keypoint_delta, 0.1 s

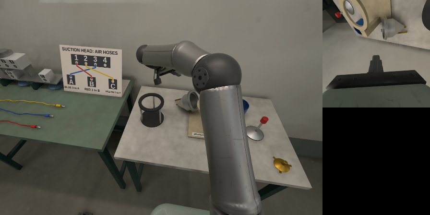R 87 447 654, 67 65 37, -75 57 35, 0. Base. Camera 1507, 0 73 69, 100 0 0

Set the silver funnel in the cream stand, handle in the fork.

R502505503503497499497503502 B500500500
